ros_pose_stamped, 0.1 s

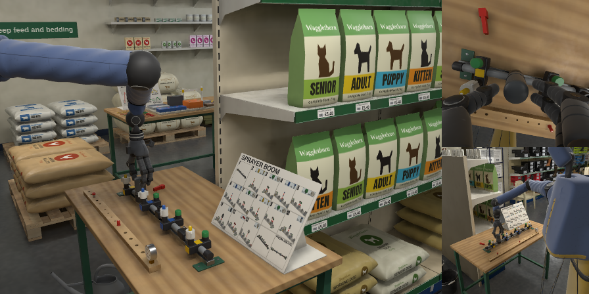R 563 -583 971, -1 0 -100, -57 -82 0, 63, tips 0 -43 176, 15 42 178, -15 43 178. Base. Camera -946 -1317 1584, 93 23 -28, 24 -97 -1
pose: {position: {x: 0.5635, y: -0.5830, z: 0.9713}, orientation: {x: 0.955, y: -0.296, z: -0.003, w: 0.001}}
gripper: {position: 0.0633}
thumb: {thumb_x: 0.0000, thumb_y: -0.0434, thumb_z: 0.1761}
index: {index_x: 0.0152, index_y: 0.0423, index_z: 0.1780}
middle: {middle_x: -0.0152, middle_y: 0.0425, middle_z: 0.1780}
base: {forward: 0.0000, left: 0.0000, turn_left: 0.000}

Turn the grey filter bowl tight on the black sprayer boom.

pose: {position: {x: 0.5626, y: -0.5832, z: 0.9715}, orientation: {x: 0.995, y: -0.102, z: -0.001, w: 0.000}}
gripper: {position: 0.0638}
thumb: {thumb_x: 0.0000, thumb_y: -0.0437, thumb_z: 0.1761}
index: {index_x: 0.0152, index_y: 0.0429, index_z: 0.1780}
middle: {middle_x: -0.0152, middle_y: 0.0427, middle_z: 0.1781}
